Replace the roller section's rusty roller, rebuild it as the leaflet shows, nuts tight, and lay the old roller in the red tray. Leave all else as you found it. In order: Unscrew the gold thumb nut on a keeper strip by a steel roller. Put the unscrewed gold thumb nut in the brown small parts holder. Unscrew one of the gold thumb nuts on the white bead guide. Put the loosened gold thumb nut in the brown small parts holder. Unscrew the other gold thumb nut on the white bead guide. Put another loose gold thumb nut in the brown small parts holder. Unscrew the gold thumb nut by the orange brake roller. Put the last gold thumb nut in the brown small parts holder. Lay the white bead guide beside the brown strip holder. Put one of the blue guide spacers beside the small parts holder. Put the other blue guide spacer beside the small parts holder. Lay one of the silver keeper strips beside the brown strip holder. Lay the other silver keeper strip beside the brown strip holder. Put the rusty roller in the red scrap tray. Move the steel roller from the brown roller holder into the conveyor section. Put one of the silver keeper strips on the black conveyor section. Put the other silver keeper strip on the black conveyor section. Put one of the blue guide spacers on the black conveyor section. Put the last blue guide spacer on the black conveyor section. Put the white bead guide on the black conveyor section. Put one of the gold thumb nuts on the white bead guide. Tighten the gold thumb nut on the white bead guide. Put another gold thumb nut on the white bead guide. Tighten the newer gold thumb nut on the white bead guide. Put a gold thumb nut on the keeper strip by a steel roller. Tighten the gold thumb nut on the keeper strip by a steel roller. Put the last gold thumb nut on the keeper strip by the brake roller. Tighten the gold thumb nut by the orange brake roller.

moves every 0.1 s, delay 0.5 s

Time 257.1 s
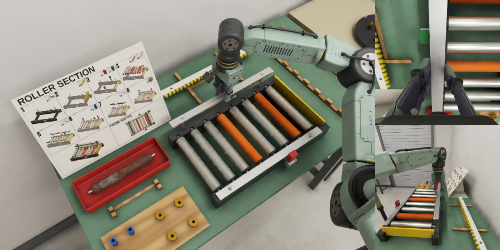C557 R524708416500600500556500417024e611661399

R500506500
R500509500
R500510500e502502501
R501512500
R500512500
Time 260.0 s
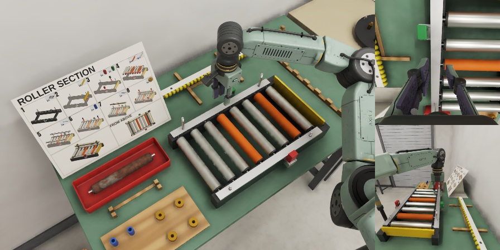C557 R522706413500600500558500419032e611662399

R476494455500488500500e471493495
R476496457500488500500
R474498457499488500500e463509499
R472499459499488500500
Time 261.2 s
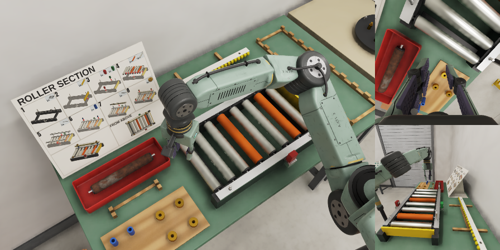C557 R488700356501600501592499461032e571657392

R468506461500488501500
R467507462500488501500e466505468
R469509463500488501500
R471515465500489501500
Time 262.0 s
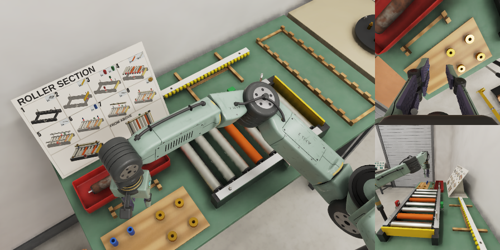C557 R460706322501600500600499497032e537662370

R500513501
hold
R500500501
hold
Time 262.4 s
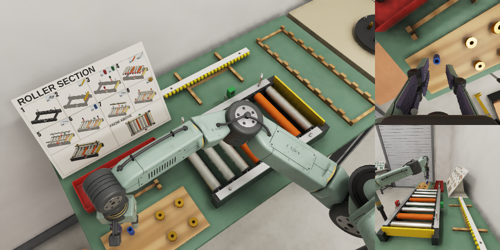C557 R453719312501600501600499507032e527668361

hold
R500503500
R500505500
R500508500
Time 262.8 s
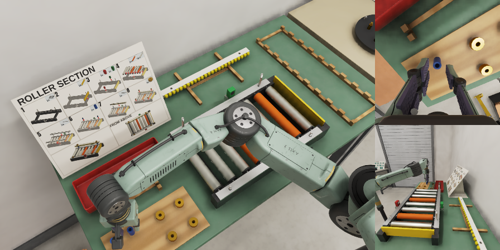C557 R453724312500600500600500507032e527672362

R500510500
R500511500
R500511500
R500509500
R500506500e500499500
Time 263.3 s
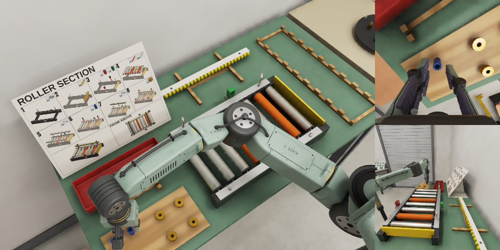C557 R453726312500600500600500506032e527672363

hold
hold
hold
R499500500500500500476
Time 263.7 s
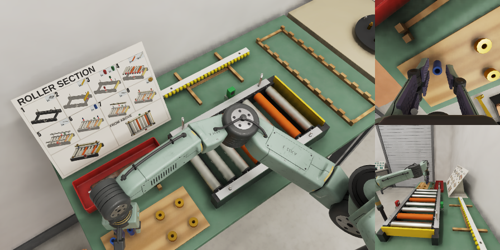C557 R453730312500600500600500506032e527675363

hold
R500500500
hold
hold
hold
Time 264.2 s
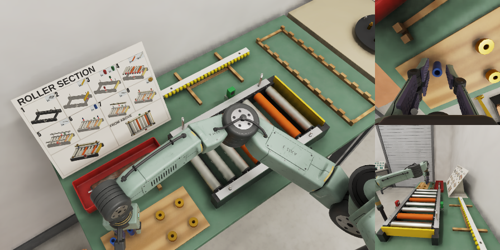C557 R453731312500600500600500506032e527675363

hold
hold
hold
hold
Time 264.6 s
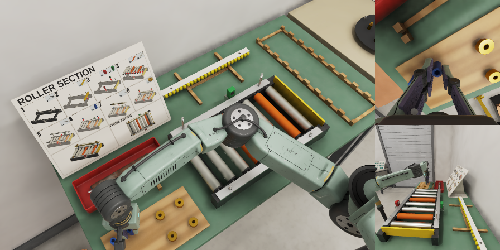C557 R453731312500600500600500506016e527675363

R500489501
R500476501
R501463502
R504458504500501500500e505479497
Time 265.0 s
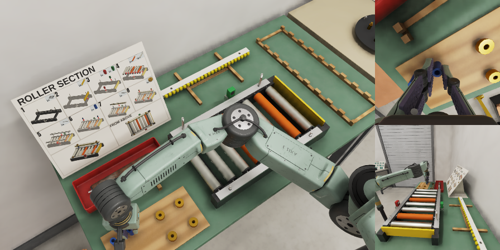C557 R453731312500600500600500506015e527675363

R508461516500504500500
R513468528500506500500
R516475535500507499500
R518477537500508499500e524486521
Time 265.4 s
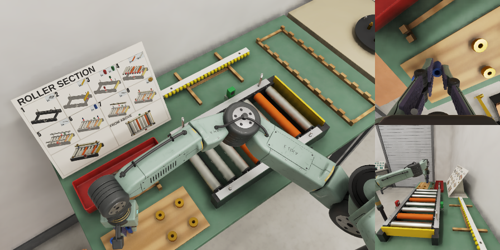C557 R453724313500600500600500506015e527673363

R518479538500509499500
R518480538500509500500
R518483540500508500500
R519485542500508499500e526492518
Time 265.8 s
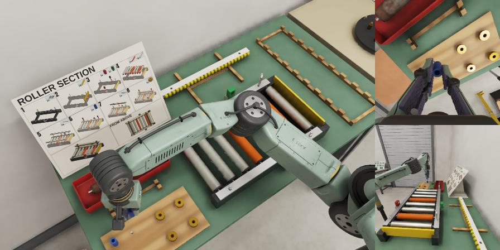C557 R457708321499600500600501500015e532665366

R519488541500508499500
R519490542501508500500
R520494542500507500500
R520497542500507499500e526498515
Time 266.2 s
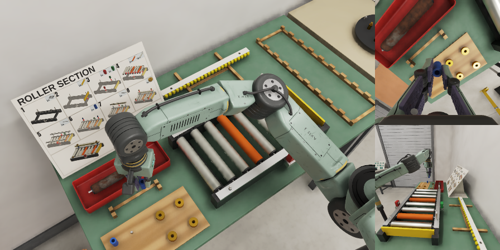C557 R465699338499600500599501487015e542660375

R520498542500507499500
R520498541500506500500
R520498543501507500500
R520499544501507499500e523500509
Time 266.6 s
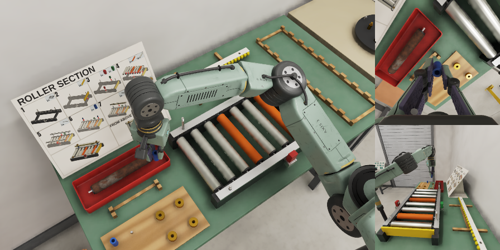C557 R473694357499600500597501475015e554657384

R519502542500506499500
R518506539500506500500
R511513525
R503516508
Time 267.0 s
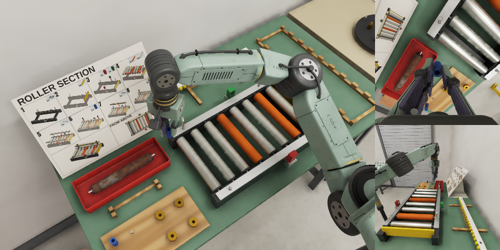C557 R482693375500600500594500465015e566658390

R499512500e502501501
hold
R500499500500501500500
hold
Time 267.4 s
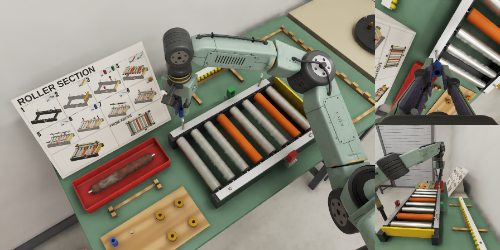C557 R490695393500600500590500456015e576659395

R500500500500500500500
hold
R500501500
R500503500
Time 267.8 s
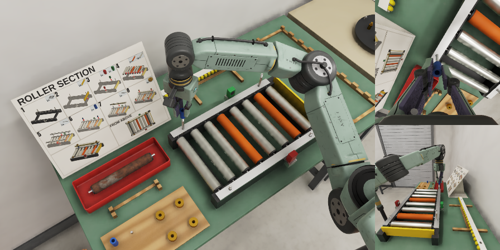C557 R490699393500600500590500456015e577661396

R500505500
R500506500
R500506499
R500506499
R500505500
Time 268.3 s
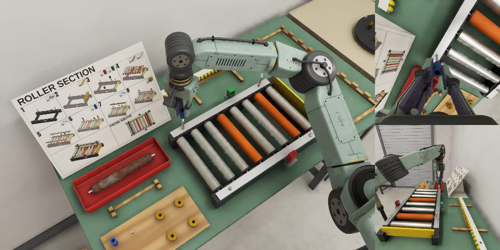C557 R490699394500600500590500456015e577661396

R500503500
R500501500
hold
hold
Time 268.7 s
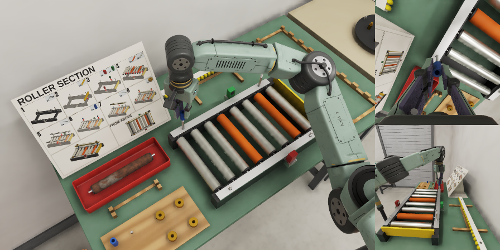C557 R490702393500600500590500456015e578662397

R500504500
R500508500
R500512500
R500514500
R500515500
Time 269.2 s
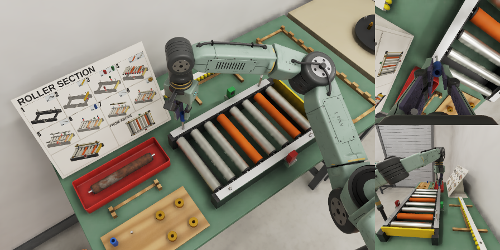C557 R490703393500600500590500456015e578663397

R500515500
R500515500
R500515500
R500512500e502503501
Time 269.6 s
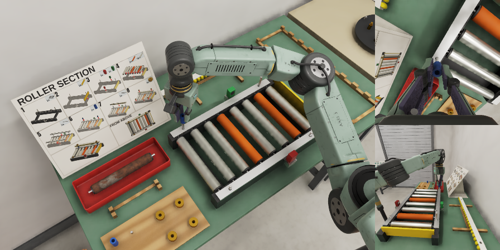C557 R490707393500600500590500456015e578664398

R500508500
R500503500
R500501500
hold
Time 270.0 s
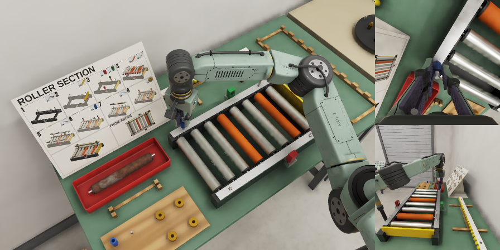C557 R490714393500600500590500456015e579668399

hold
R500500500500500500517
hold
hold
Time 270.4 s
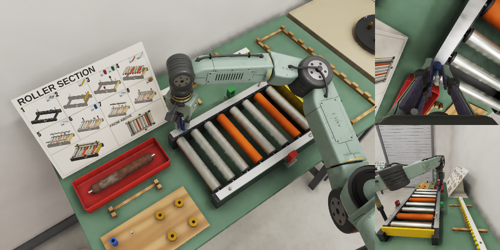C557 R490716393500600500590500456015e579669400

hold
hold
hold
R500494500
R500483500
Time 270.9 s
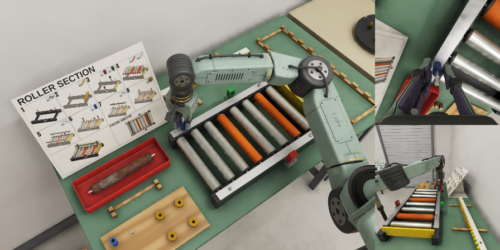C557 R490716393500600500590500456026e579669400

R500469500
R500458499e495479491
R494461489500498500500
R485476473500495500500
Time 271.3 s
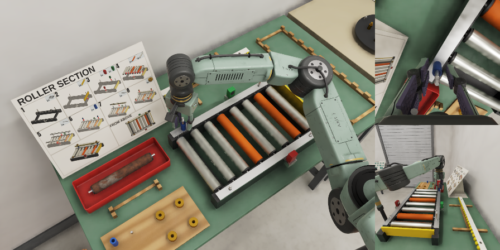C557 R490716393500600500590500456032e579669400

R478491461500494500500
R476499457500494500500e473495488
R477501456500493500500
R477501456500493500500
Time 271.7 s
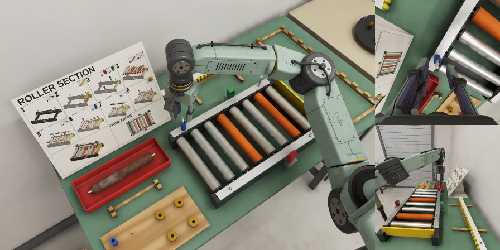C557 R490702393500600500590500456032e578663397

R476502456500493500500
R476502456500493500500e470498481
R476503456500493500500
R476503456499493501500
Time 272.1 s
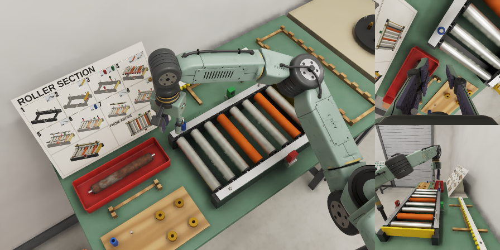C557 R481698376500600500594500465032e568660392

R477505458499493501500
R477507459500492500500e472501476
R477508458500492500500
R477509458500493501500
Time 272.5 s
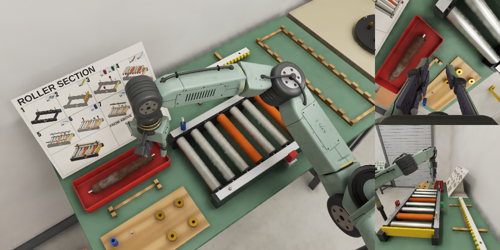C557 R470698356501600501597500475032e555659385

R476512457500493501500
R476512457500492501500
R477512458500492500500e476506464
R477514459500492500500
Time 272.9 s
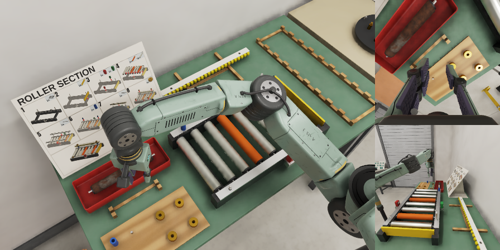C557 R460701337501600500599499487032e541660374

R480521465500494501500
R486533476500496501500
R492536488
R496530495499499501500e498512503
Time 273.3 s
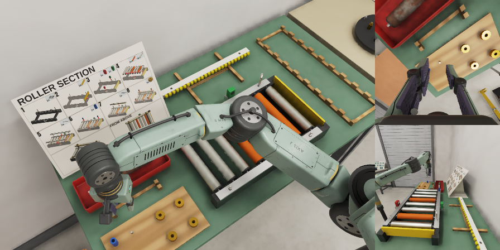C557 R450706318501600500600499498032e529664361

R499519499
R500507501
hold
hold
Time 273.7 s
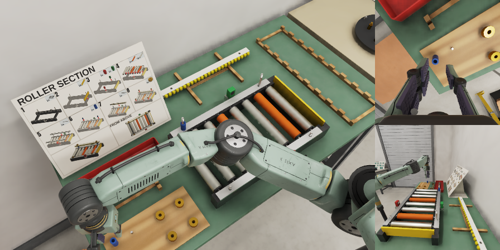C557 R442717305501600501600499506032e520670348

R500503500
R500506500
R500509500
R500511500
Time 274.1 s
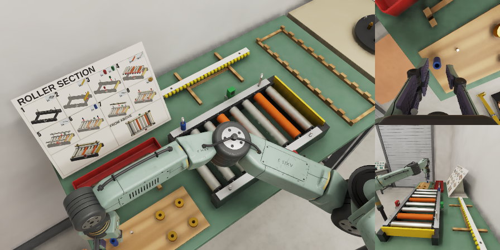C557 R442724304500600500600500507032e520673349

R500511500
R500510500
R500508500
R500506500
R500503500
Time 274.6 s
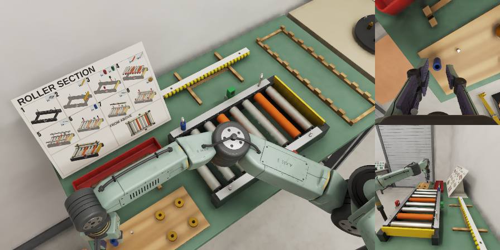C557 R442726304500600500600500507032e519675349

R500501500
hold
hold
R500500500500500500475
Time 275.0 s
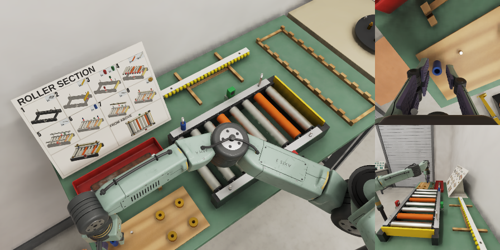C557 R442731304500600500600500507032e519677350

hold
hold
hold
hold
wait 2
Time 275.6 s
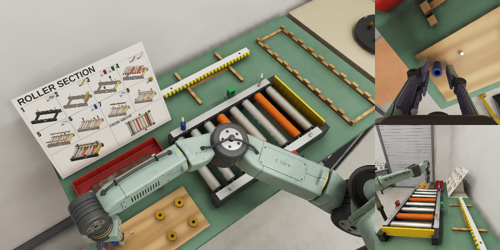C557 R442732304500600500600500507032e519677350

hold
hold
hold
R500489500
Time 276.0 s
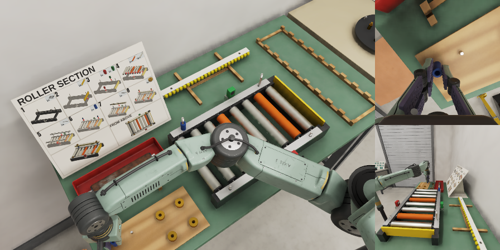C557 R442732304500600500600500507016e519677350

R500476500
R501462500e502480493
R504456503
R511458512501502500500
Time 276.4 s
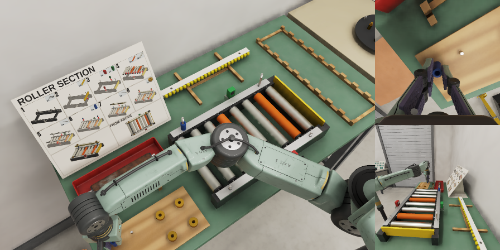C557 R442732304500600500600500507015e519677350

R519466522500505500500
R525474530500507500500e522483531
R529481533500507499500
R531484534500507499500
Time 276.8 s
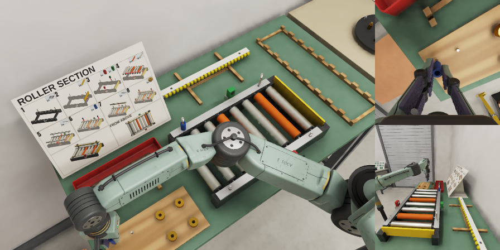C557 R442722304500600500600500507015e520673349

R531484535500508499500e530487532
R531484535500508499500
R531485534500507499500
R531487535499508499500e533492526
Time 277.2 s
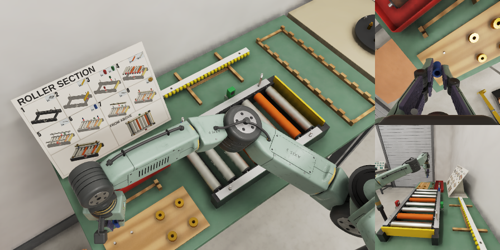C557 R449706313499600500600501500015e526664357

R533489536499509499500
R533492535500508499500
R532494536500509499500
R532496537500509499500e538496521
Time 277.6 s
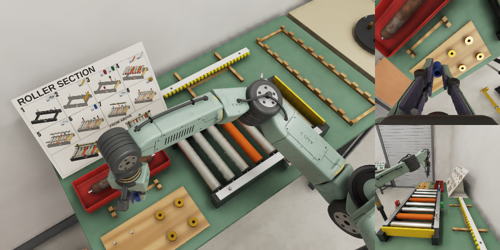C557 R463699328499600501599501489015e540659372

R533498537500509499500
R533499536500509499500
R532501536500510499500
R532500537500510499500e540501512
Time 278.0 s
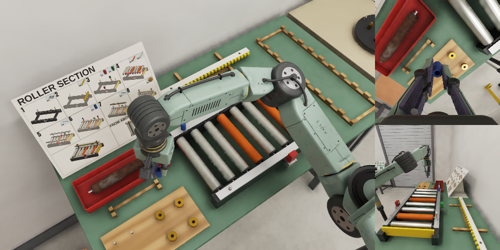C557 R477694344499600500597501477015e555656383

R533499537500509499500
R533498535500509500500
R533499535500509500500
R534500537500509499500e538503504
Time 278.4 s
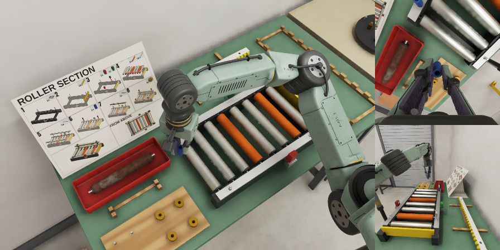C557 R491693360500600500593500464015e572656392

R532499536500509499500
R532499536500510499500
R533499536501509500500
R532499536501509500500e531503498
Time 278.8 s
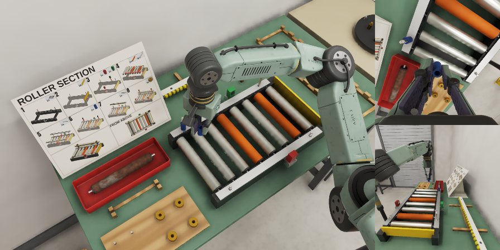C557 R505692376499600500587500450015e590657397

R532499536500509499500
R532500537500508499500
R531500538500507500500
R530500538501507500500e520503496
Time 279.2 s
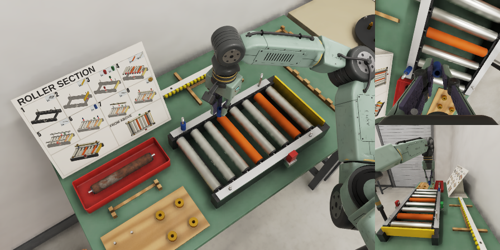C557 R520692392500600500579500438015e606659399

R530501539501507500500
R530501539501506499500
R530502539500506499500e512503497
R529505537500506500500e512500496
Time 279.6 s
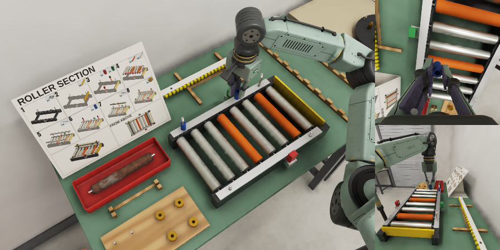C557 R535692408500600500570500429015e619662398

R526508533501506500500e512493493
R517514521
R506517508501501500500e507503498
R501512502
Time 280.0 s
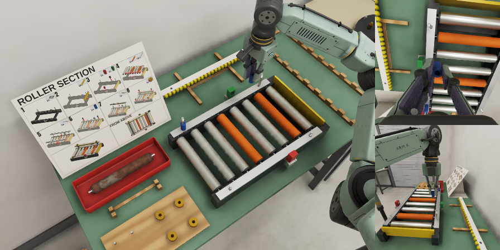C557 R548692425500600500562500422015e627664397

R500503500
hold
hold
R499502499
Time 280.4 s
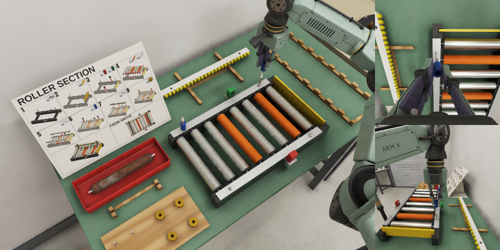C557 R559696439500600500556500417015e632664395

R499503499
R499504500
R499506500
R499506500
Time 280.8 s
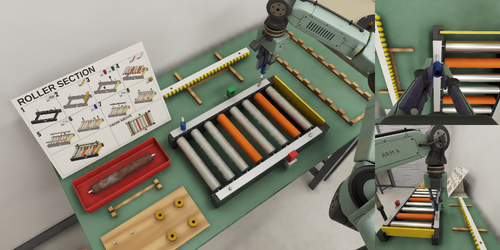C557 R559699440500600500556500417015e633664395

R500506500
R500505500
R500503500
hold
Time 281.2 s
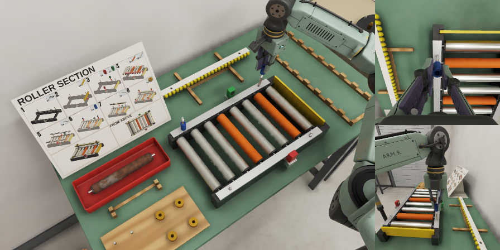C557 R559700439500600500556500417015e633665395

hold
R500504500
R499508500
R500512500
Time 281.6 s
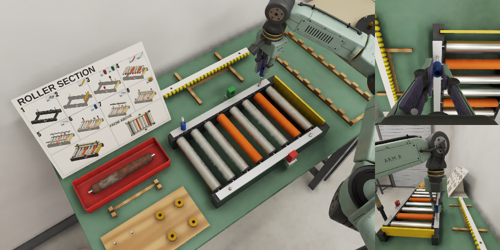C557 R558703439500600500556500417015e633666395

R500514500
R500516500
R500516500
R500515501e503505500
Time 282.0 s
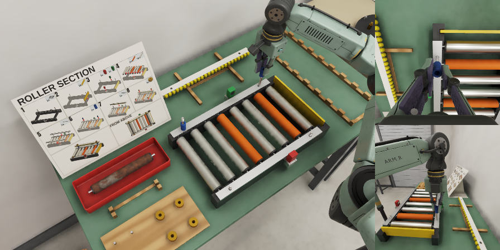C557 R558703439500600500556500417015e633667395

R500515501
R500512500
R500508500
R500504500
